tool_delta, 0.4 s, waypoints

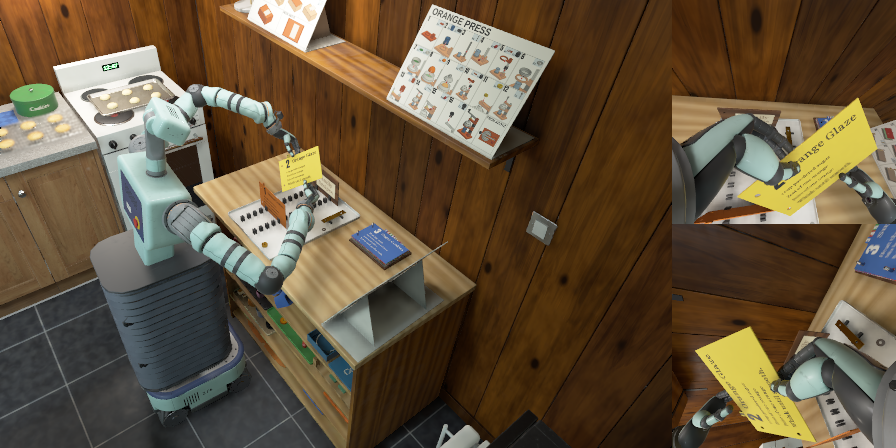R -78 1128 1547, -36 -38 85, 64 56 52, 0, tips 12 35 104, 15 44 105, 4 44 104. L -128 1072 1652, 34 58 -74, -58 -49 -65, 13, tips 12 -27 104, 17 -54 106, 3 -51 105. Base. Camera 1391, 2 65 76, 100 -3 0

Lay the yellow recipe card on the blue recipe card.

R511516456490507507500t502516494i501489495m500496498 L490502477504491503498t501497500i501504499m501500500 B500500500
